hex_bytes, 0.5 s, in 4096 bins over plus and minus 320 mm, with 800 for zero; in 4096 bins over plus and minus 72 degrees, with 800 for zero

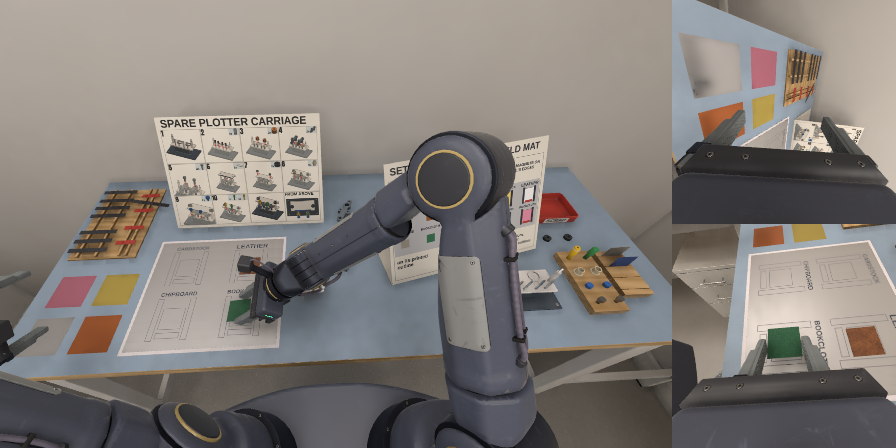R -205 622 279, -71 71 -4, -5 1 100, 50. L -590 535 245, -5 57 82, -3 -82 57, 110. Base. Head -3 50. Camera 665, 0 77 64, 100 0 0

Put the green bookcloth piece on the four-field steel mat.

7B180384480B80C7F8910800800800800800800000800800800800800
